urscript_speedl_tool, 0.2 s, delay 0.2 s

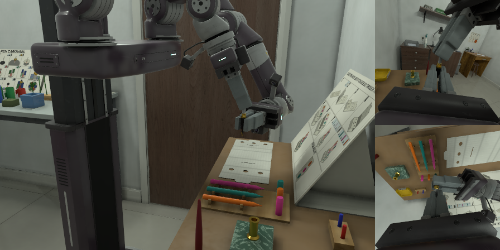R 125 146 652, 41 91 -8, 23 -1 97, 5. L 127 195 654, -60 0 -80, -80 -1 60, 11. Camera 1170, 0 29 96, 100 0 0

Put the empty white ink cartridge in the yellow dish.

speedl(in_tool([-0.056, -0.064, -0.017, 0.09, 0.00, 0.03]), a=5) # right
rq_move(255) # right
speedl(in_tool([0.000, 0.000, 0.000, 0.00, 0.00, 0.00]), a=5) # left
rq_move(255) # left
